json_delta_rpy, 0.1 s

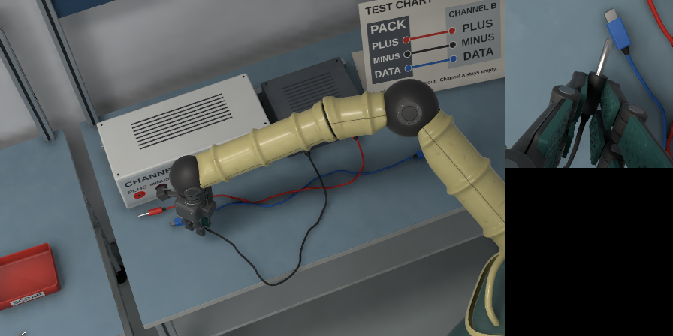R 803 167 90, 5 2 -100, 31 -95 0, 14. Camera -40 609 1850, 42 -31 -85, -68 -73 -7

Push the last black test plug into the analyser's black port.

{"arm": {"position": {"x": -2.5, "y": -22.8, "z": 0.2}, "rotation": {"roll": 0.1, "pitch": 0.1, "yaw": -6.1}, "grip": 0.00}}
